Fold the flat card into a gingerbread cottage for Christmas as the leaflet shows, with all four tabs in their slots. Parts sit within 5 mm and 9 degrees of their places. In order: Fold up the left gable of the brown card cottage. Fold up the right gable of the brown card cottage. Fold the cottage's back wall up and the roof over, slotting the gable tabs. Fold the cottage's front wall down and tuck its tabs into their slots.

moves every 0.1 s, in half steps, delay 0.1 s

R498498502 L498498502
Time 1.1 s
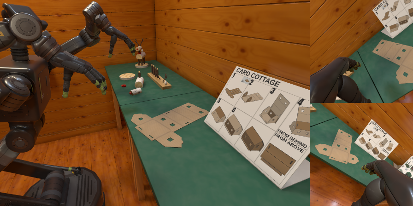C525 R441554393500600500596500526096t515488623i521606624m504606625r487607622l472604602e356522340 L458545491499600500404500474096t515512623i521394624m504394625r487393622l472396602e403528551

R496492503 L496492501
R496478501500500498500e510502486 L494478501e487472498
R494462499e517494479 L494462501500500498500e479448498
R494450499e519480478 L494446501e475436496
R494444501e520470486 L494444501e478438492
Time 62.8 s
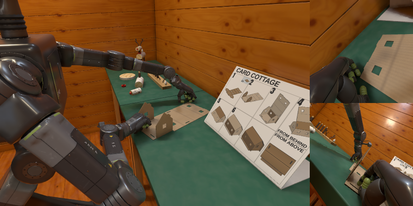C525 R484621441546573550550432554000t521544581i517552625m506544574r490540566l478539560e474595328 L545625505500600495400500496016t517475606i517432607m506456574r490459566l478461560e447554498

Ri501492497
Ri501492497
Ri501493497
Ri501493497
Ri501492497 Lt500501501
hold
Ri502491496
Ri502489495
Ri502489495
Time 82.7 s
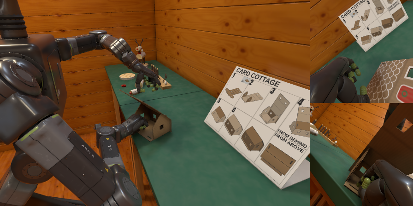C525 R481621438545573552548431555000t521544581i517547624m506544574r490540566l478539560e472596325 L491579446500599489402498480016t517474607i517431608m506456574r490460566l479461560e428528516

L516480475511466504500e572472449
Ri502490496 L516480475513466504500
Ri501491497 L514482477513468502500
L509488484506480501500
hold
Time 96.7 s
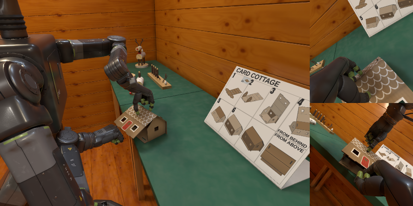C525 R459618409544583535565444551000t534565602i521542563m505540563r490538559l478537555e456600308 L485595433496600498415495447031t515484624i515421626m506456574r490460566l479461560e451536498

hold
R500500502
Li500501499
R500500502
hold
Li499501500
R504498499496498503500
R510492496490494512500e524488500
R514488498487492517500 Li500501500
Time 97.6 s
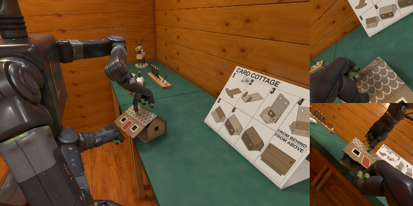C525 R460618409543584534566445552000t534565602i521542563m505540563r490538559l478537555e456600308 L485596433496600498415495447031t515485624i514421625m506456574r490460566l479461560e451536498

R515490505
R514496510
R512498508 Li501501500
R509498505m500500501
R507500505
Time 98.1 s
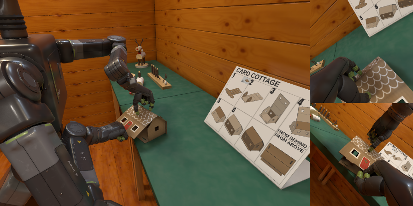C525 R463617410536588531567453557000t534565602i521542563m505540563r490538559l478537555e461598309 L485596433496600498415495447032t515485624i514421625m506456574r490460566l479461560e451536498

R507500503
Rm501501501 Lt500499500
hold
hold
R500500500510502488500 Li501502500
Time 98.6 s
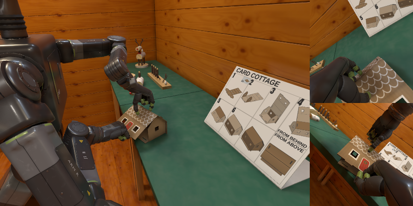C525 R464617410536588531567453557000t534565602i521542563m506540564r490538559l478537555e462598309 L485596433496600498415495447031t515485624i515421625m506456574r490460566l479461560e451536498

R500500498520504476500t500501499e483502485
R497500496523506472500
R500500498522506474500m499500500 Li500502501
R500500502513504483500
R503498504505502493500
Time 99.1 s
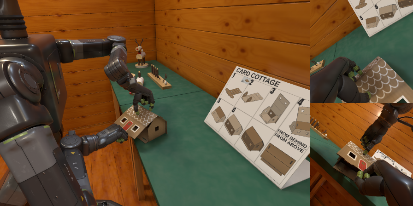C525 R465617410554573542558432545000t535565602i521542563m506541564r490538559l478537555e458599306 L485596433496600498415495447031t515485624i515421626m506456574r490460566l479461560e451536498

R505498505
hold
R503498504 Li500503499
hold
R502498502m501500500
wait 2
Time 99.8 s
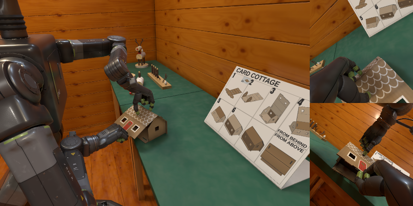C525 R465616411555572543557430544000t535564602i521542563m506540564r490538559l478537555e457599307 L485596433496600498415495447031t515485624i515421625m506456574r490460566l479461560e451536498

R505500503t499502499 L500502498498500502500
R507502507 L500502498497500505500
R512504508 L498504498497500505500
R514504510502500500500m499500500 L498506498497500505500i501505500
R516504511
R519504513t499503498 L496506499i502508500
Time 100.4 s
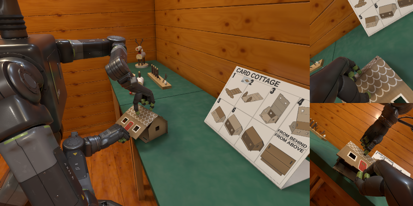C525 R467617412555572543557430544000t534564603i521542563m506540563r490538559l478537555e458599308 L485596433494600496416493447032t515485624i514418625m506456574r490460566l479461560e451536499

R521504515t500504497e517498513 L496506499
R523504516502500500500t500506496m500500501 Li502510500
R523504516502500498500t500507494 Li501511500
R521502517t500508493 Li501511500
R517502517m500501502 Li501512500
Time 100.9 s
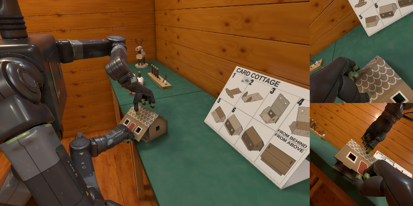C525 R471620415556570543555429543000t534561606i521542563m505539563r490538559l478537555e460599310 L485596433494600496416493447033t515484624i515418625m506456574r490460566l479461560e451536499

R518502519502500502500t500509492 Li502514499
R520502519t500510491 Li502515499
R517500517502500500500m500502503 Li502517499
R512496512t500511489 Li502518499
Rt500512489m500502504 Li503520499
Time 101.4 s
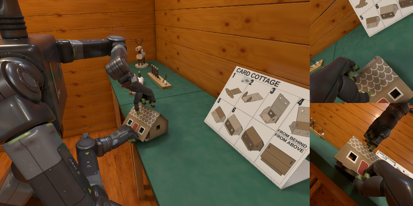C525 R475622418557569543555428543000t534561606i521542563m505539562r490538559l478537555e461600313 L486595434495600496416494446034t515484624i514415625m506456574r490460566l479461560e451536499

Rt500512488 Li503521498
Rt499513487 Li504522498
Rt499513486m500502505 Li504523498
Rt499513486
R505490507500500502500t499514485 Li503523497
